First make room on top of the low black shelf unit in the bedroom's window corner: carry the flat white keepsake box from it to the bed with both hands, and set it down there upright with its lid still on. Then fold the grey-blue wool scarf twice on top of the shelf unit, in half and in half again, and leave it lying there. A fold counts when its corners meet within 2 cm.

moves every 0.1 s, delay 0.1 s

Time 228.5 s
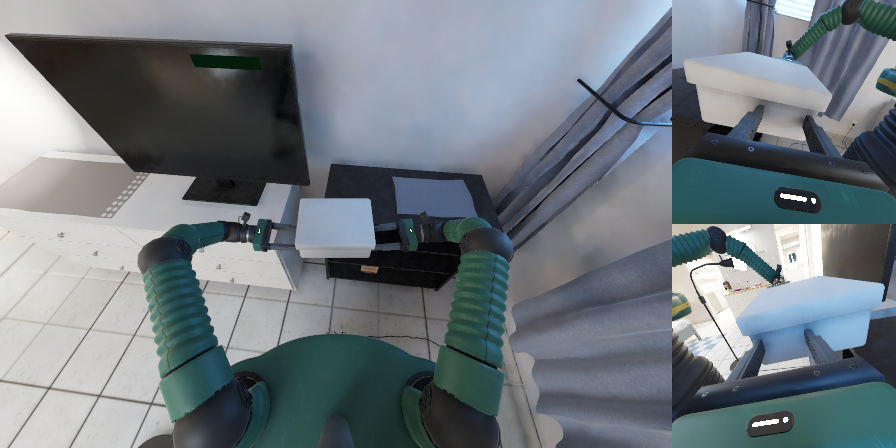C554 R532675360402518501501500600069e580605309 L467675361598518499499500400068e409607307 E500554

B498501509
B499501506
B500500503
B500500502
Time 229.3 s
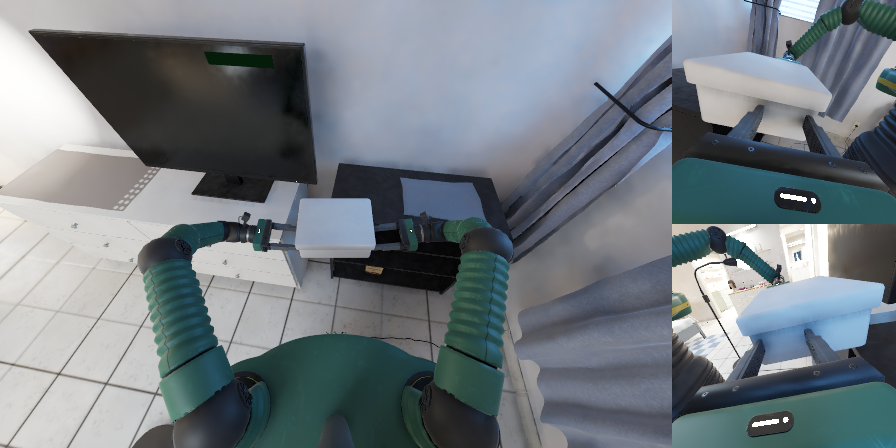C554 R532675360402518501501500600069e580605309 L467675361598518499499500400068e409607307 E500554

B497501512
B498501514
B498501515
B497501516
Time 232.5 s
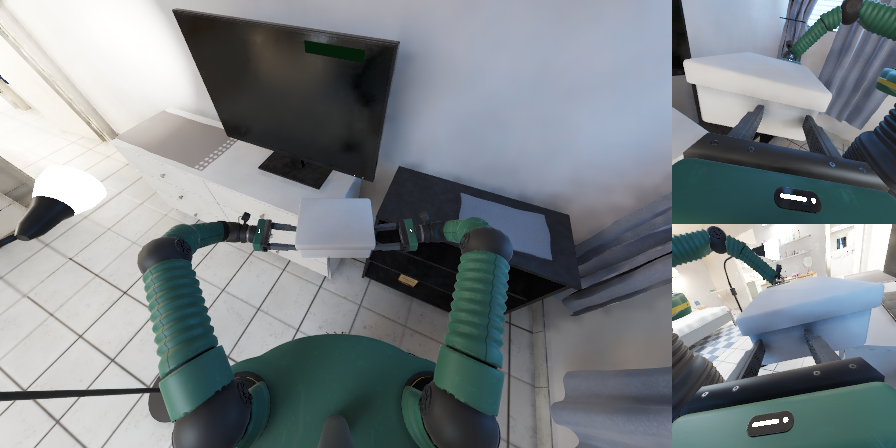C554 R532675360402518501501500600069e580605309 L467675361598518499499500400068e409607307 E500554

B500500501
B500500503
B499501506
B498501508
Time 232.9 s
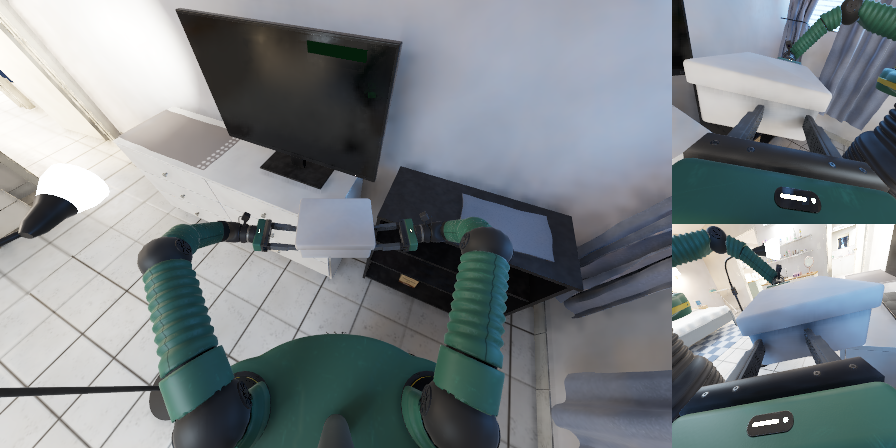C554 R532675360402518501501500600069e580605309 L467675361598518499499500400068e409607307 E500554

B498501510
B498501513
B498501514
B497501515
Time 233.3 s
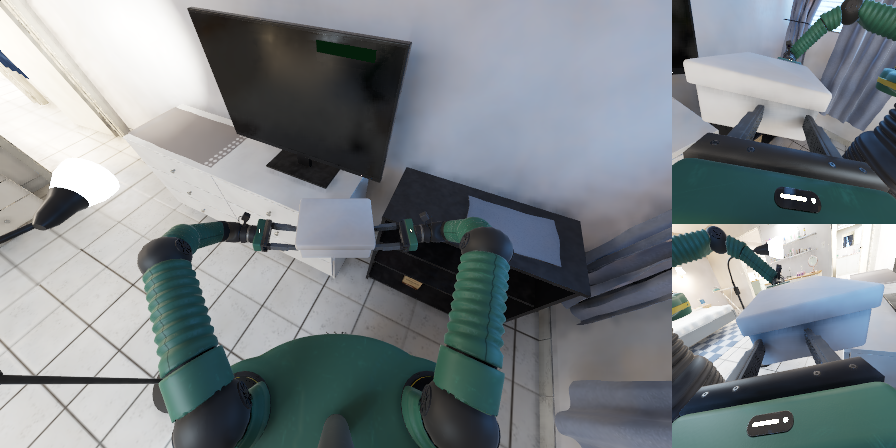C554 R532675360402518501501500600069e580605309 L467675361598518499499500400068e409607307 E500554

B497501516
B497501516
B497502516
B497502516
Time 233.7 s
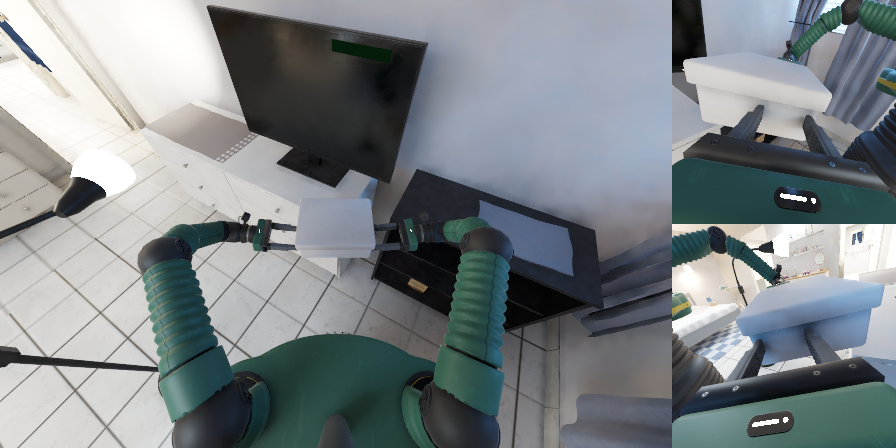C554 R532675360402518501501500600069e579605309 L467675361598518499499500400068e408607306 E500554

B498501514
B498501512
B498501511
B498500509
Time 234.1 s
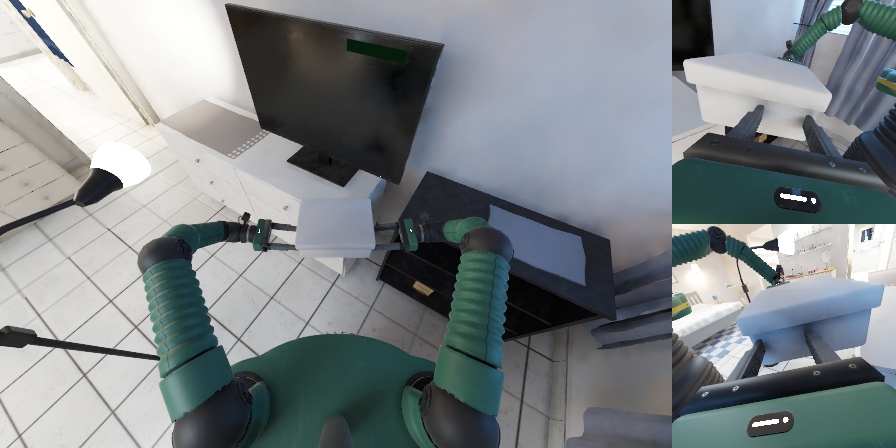C554 R532675360402518501501500600069e580605309 L467675361598518499499500400068e409607307 E500554

B499500506
hold
B500500501
B499500502
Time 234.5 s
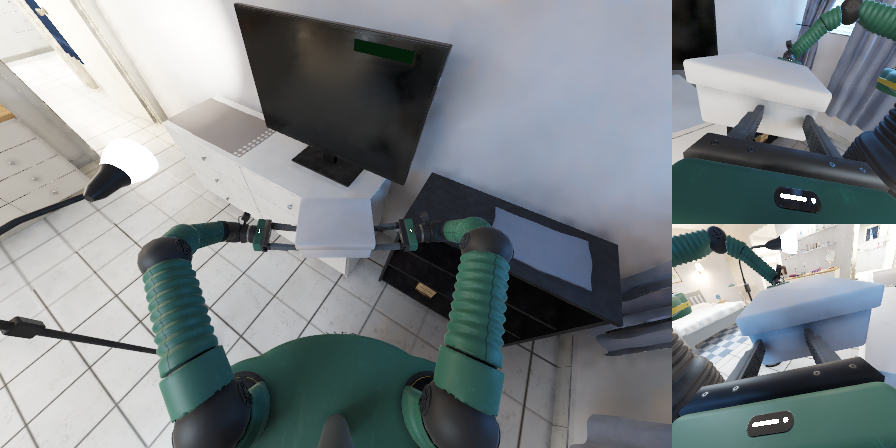C554 R532675360402518501501500600069e580605309 L467675361598518499499500400068e409607307 E500554

B499501505
B499501508
B498501510
B498501512
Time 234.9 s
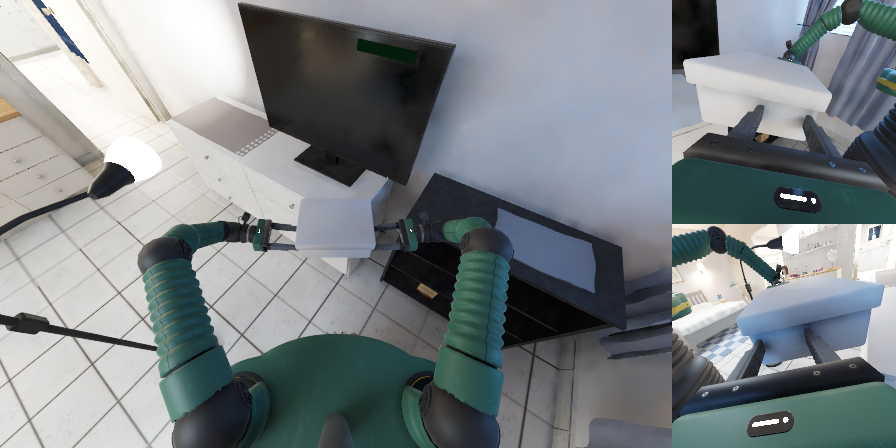C554 R532675360402518501501500600069e580605309 L467675361598518499499500400068e408607306 E500554

B498501514
B497501515
B497501515
B497501516
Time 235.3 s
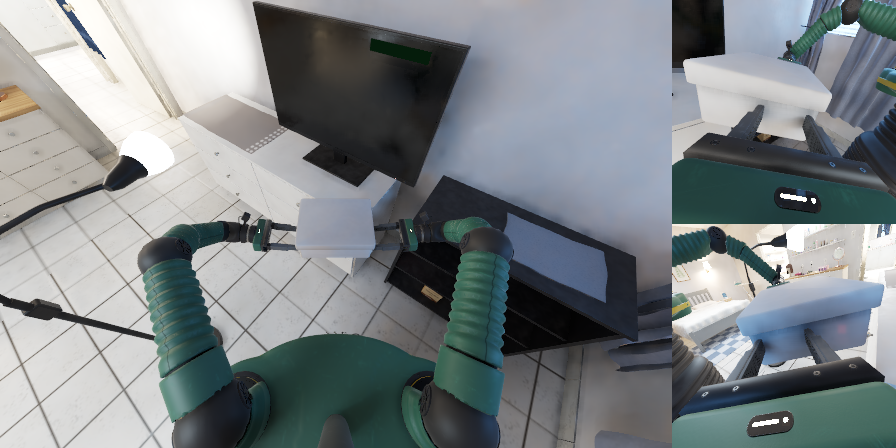C554 R532675360402518501501500600069e580605309 L467675361598518499499500400068e409607306 E500554

B497501516
B497502516
B497502515
B498501513
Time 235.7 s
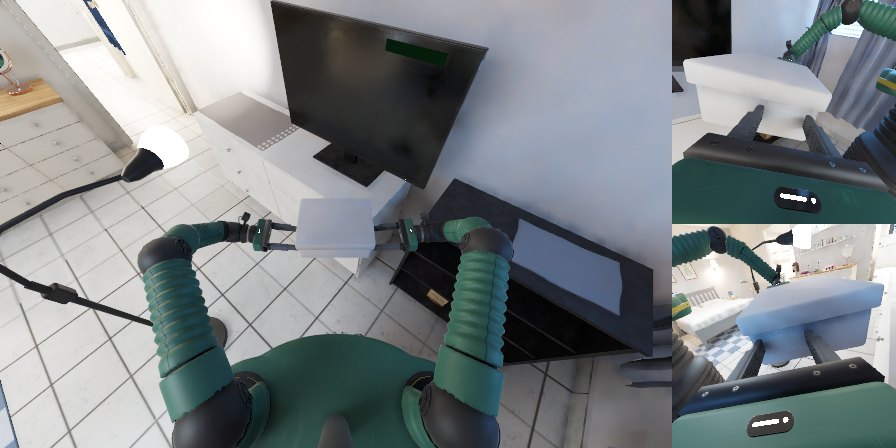C554 R532675360402518501501500600069e580605309 L467675361598518499499500400068e409607307 E500554

B498500511
B498501509
B499501506
B500500504
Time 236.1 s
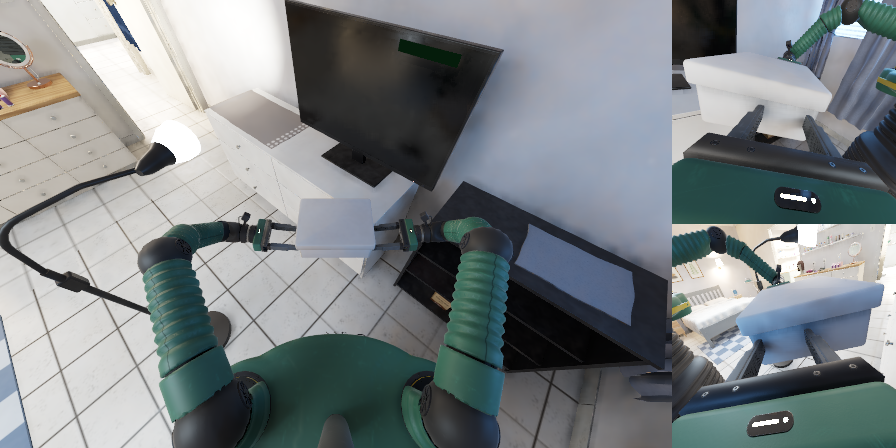C554 R532675360402518501501500600069e580605309 L467675361598518499499500400068e409607307 E500554

hold
B499500502
B499501505
B499501508
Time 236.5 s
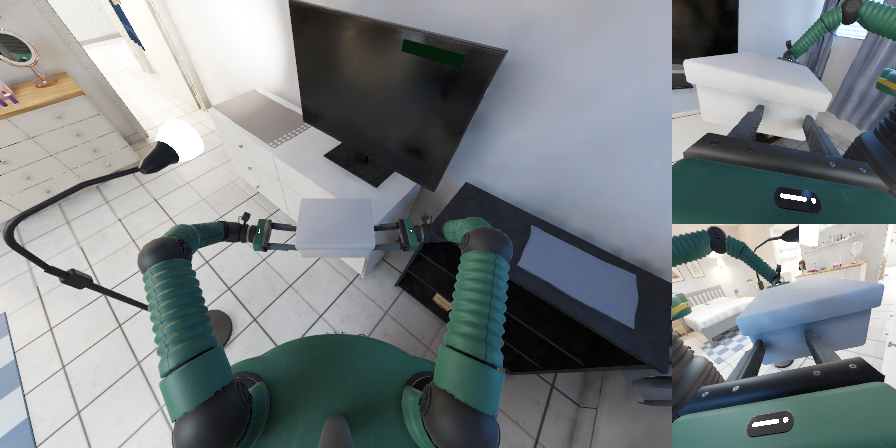C554 R532675360402518501501500600069e580605309 L467675361598518499499500400068e409607306 E500554

B498501510
B497501513
B497501515
B497501515
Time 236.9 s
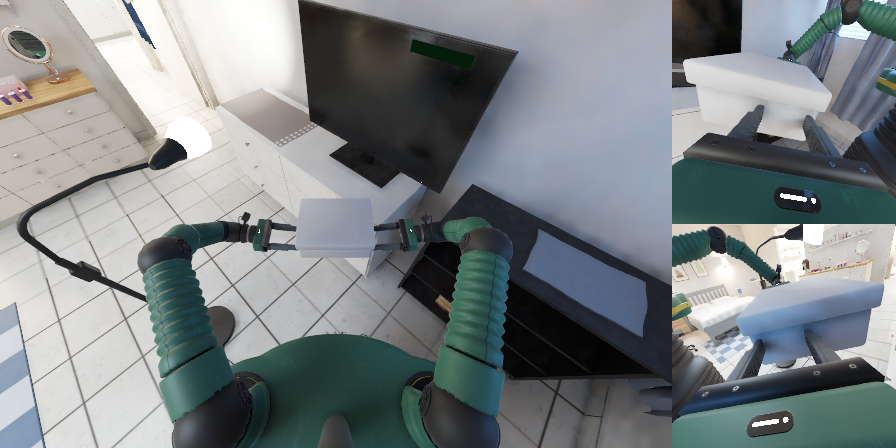C554 R532675360402518501501500600069e580605309 L467675361598518499499500400068e409607306 E500554

B497501516
B498501516
B498501514
B498501512
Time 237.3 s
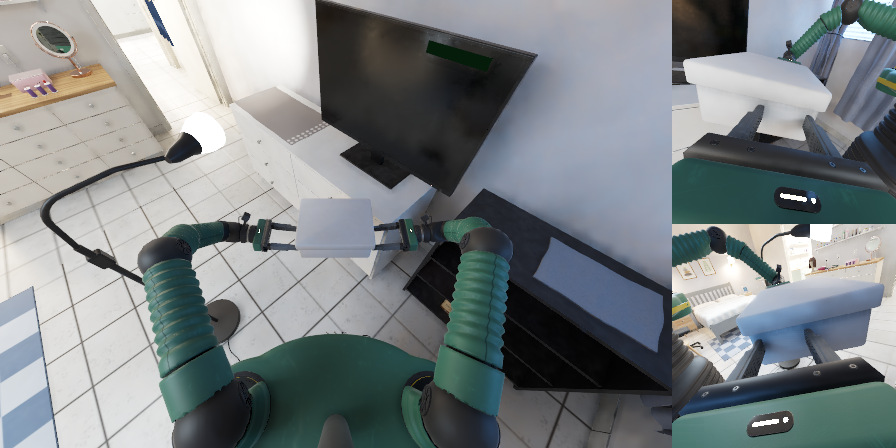C554 R532675360402518501501500600069e580605309 L467675361598518499499500400068e409607306 E500554

B498501510
B498501507
B499500504
hold
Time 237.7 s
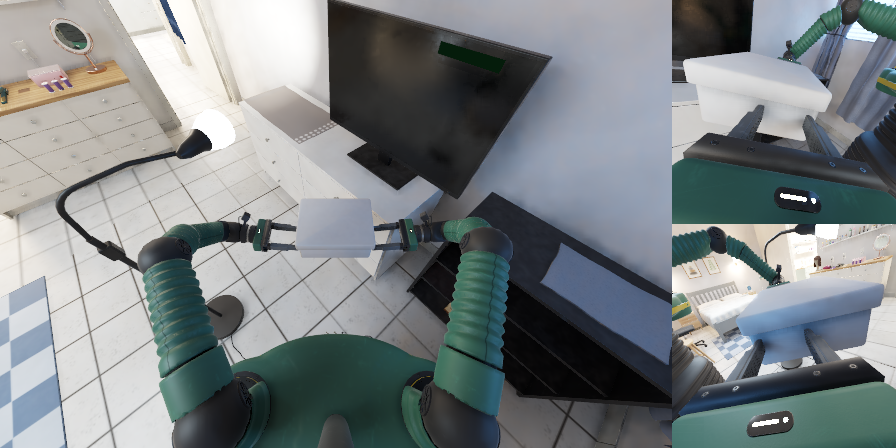C554 R532675360402518501501500600069e580605309 L467675361598518499499500400068e409607307 E500554

hold
hold
hold
hold
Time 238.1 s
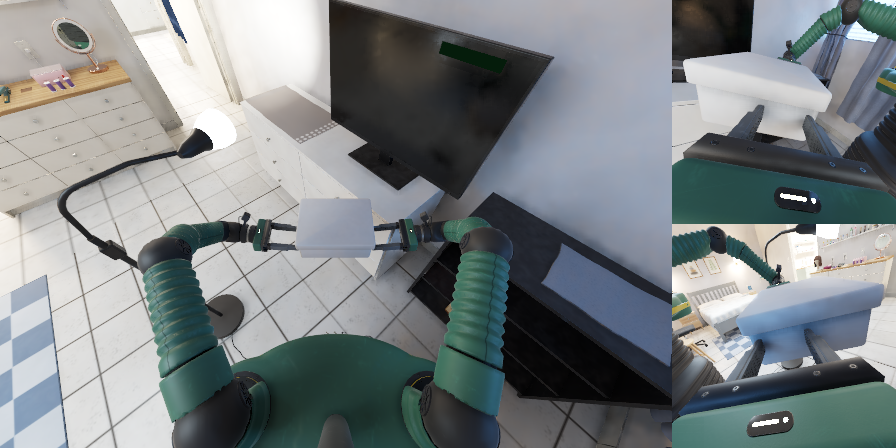C554 R532675360402518501501500600069e580605309 L467675361598518499499500400068e409607306 E500554

hold
B500500502
B500501505
B500502507
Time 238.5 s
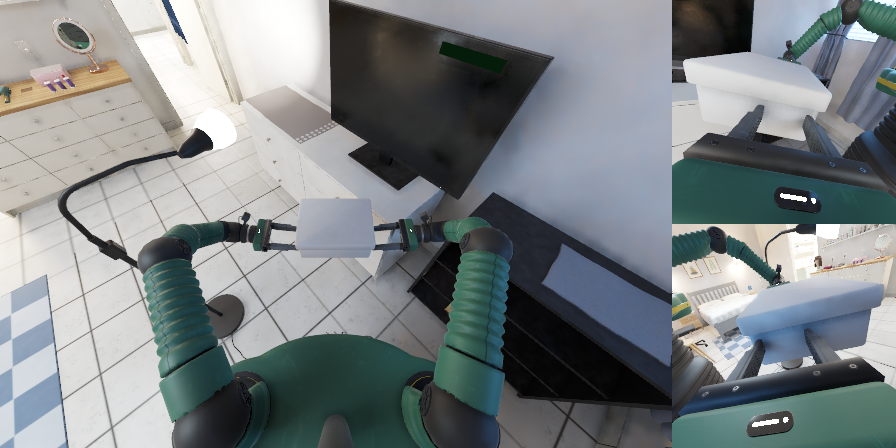C554 R532675360402518501501500600069e580605309 L467675361598518499499500400068e409607307 E500554

B499502509
B499502512
B500503514
B500503515
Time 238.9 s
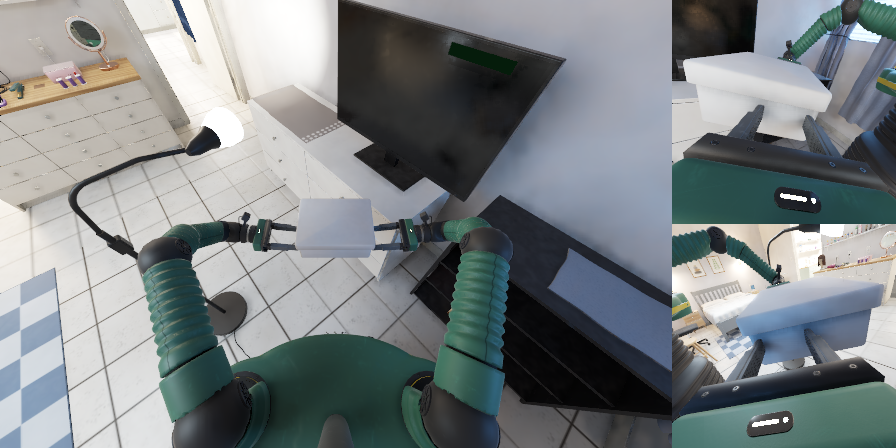C554 R532675360402518501501500600069e579605310 L467675361598518499499500400068e408607306 E500554

B499503516
B499503516
B499503516
B499503516
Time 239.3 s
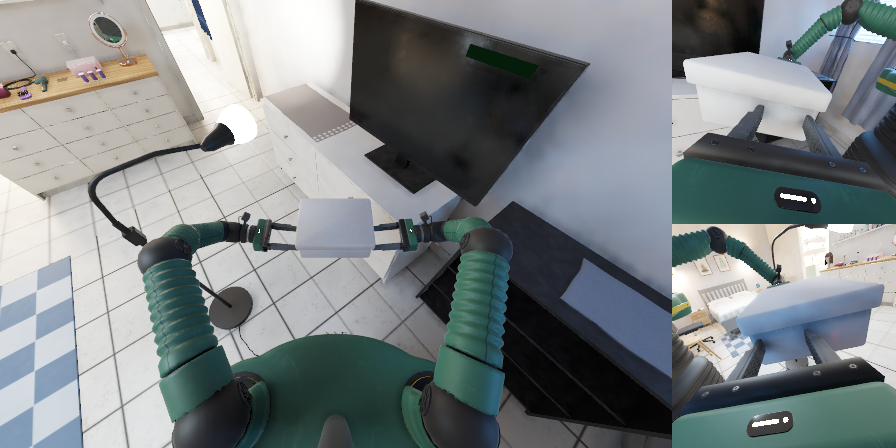C554 R532675360402518501501500600069e580605309 L467675361598518499499500400068e409607307 E500554

B499503515
B500503513
B500502511
B499502509
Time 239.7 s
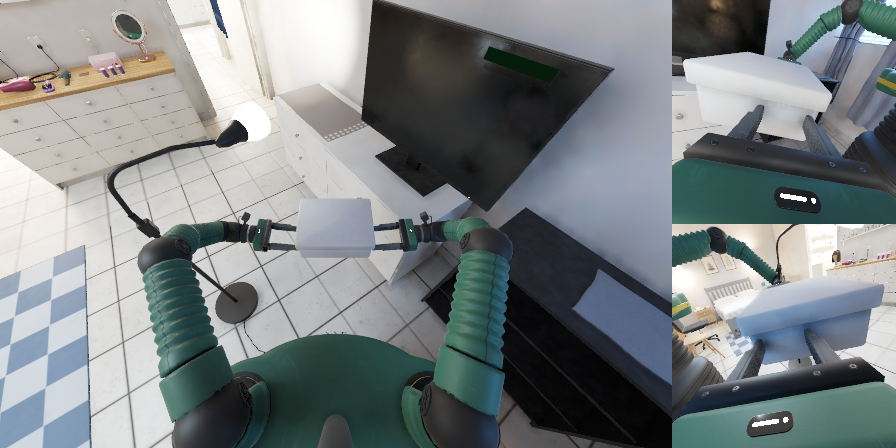C554 R532675360402518501501500600069e580605309 L467675361598518499499500400068e409607306 E500554

B499501507
B500501505
hold
B500500501
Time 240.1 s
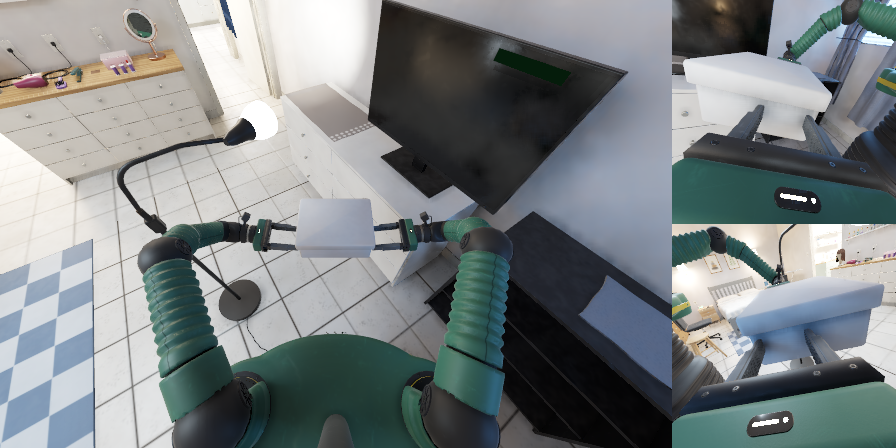C554 R532675360402518501501500600069e580605309 L467675361598518499499500400068e409607307 E500554

B500500503
B500501506
B500502509
B499503511
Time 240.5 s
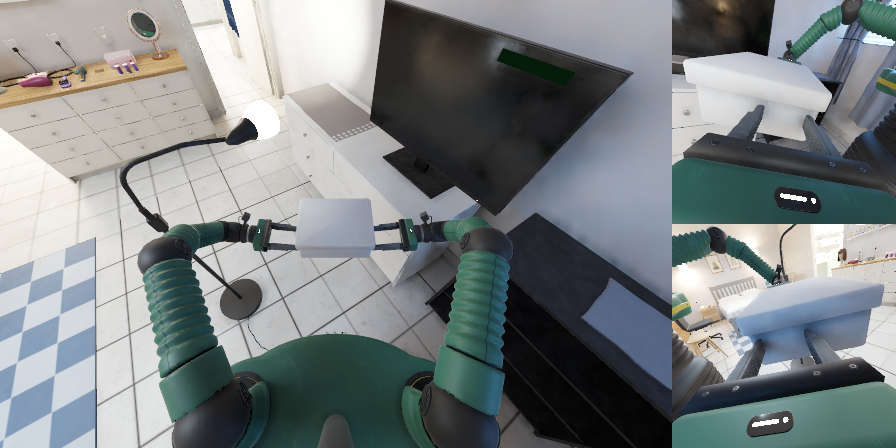C554 R532675360402518501501500600069e580605309 L467675361598518499499500400068e409607307 E500554

B499503513
B499503515
B499503516
B500503516
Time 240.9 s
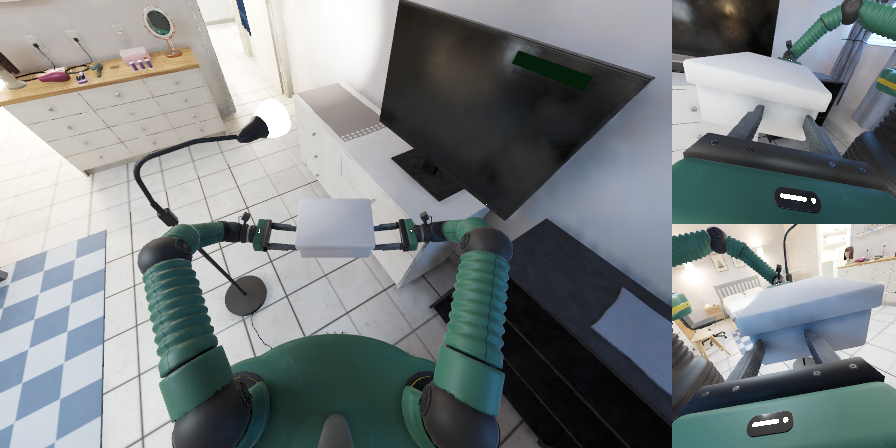C554 R532675360402518501501500600069e580605309 L467675361598518499499500400068e409607307 E500554

B500503516
B499503516
B499503515
B499503514
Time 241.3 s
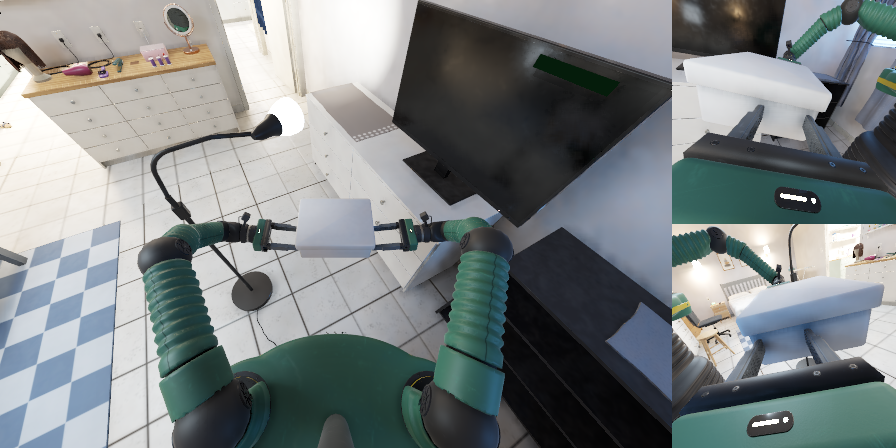C554 R532675360402518501501500600069e580605309 L467675361598518499499500400068e409607306 E500554

B499502512
B500502510
B500502508
B500501505
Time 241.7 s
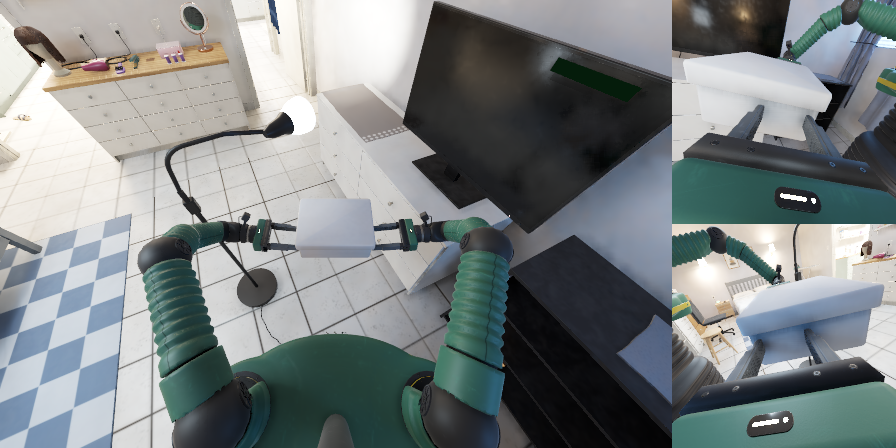C554 R532675360402518501501500600069e580605309 L467675361598518499499500400068e409607307 E500554

hold
B500500501
B500501503
B500501506
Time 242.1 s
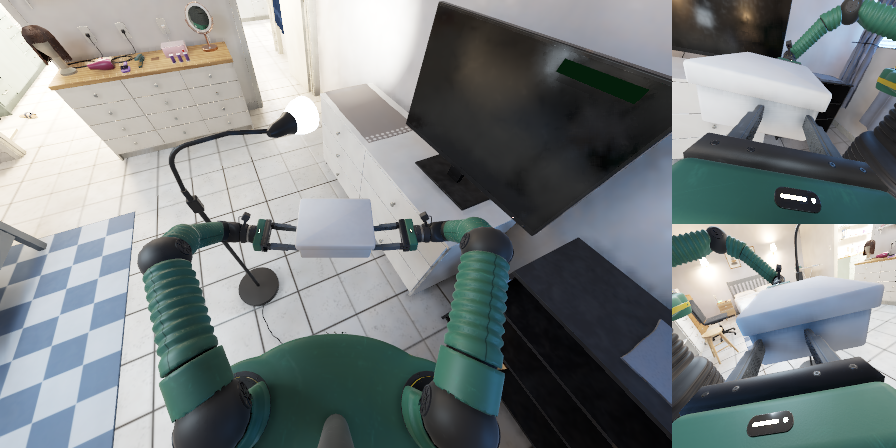C554 R532675360402518501501500600069e580605309 L467675361598518499499500400068e409607307 E500554

B499501508
B499502510
B500503512
B500503514
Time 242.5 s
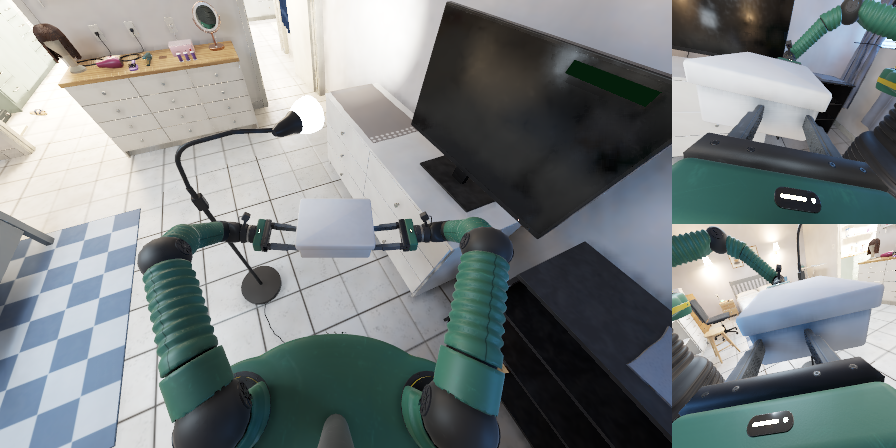C554 R532675360402518501501500600069e579605310 L467675361598518499499500400068e408607306 E500554

B499503516
B499503516
B499503516
B499503516
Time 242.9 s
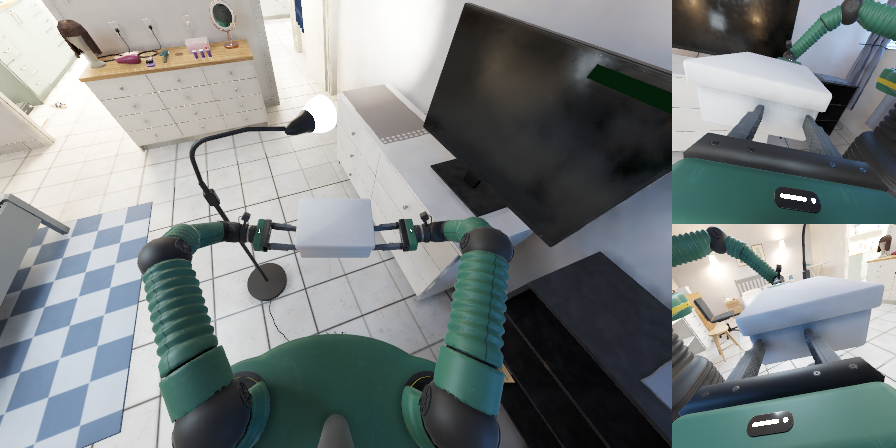C554 R532675360402518501501500600069e580605309 L467675361598518499499500400068e409607306 E500554

B499503515
B500503514
B500503513
B499502511
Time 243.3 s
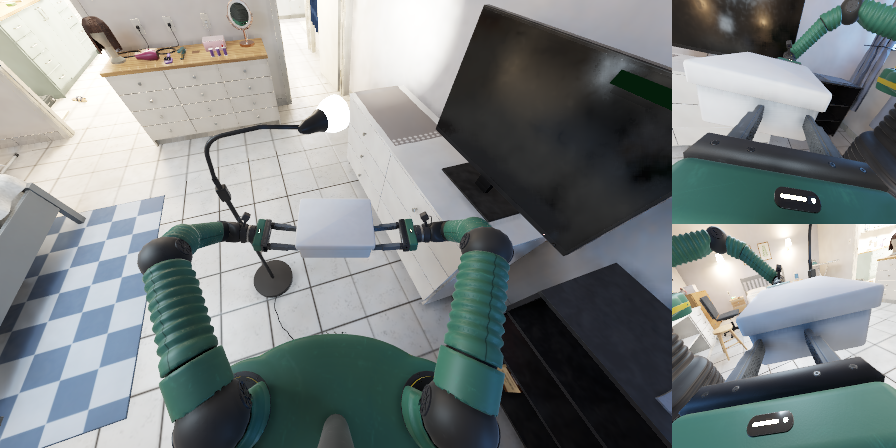C554 R532675360402518501501500600069e580605309 L467675361598518499499500400068e409607307 E500554

B499501509
B500501506
B500501503
hold
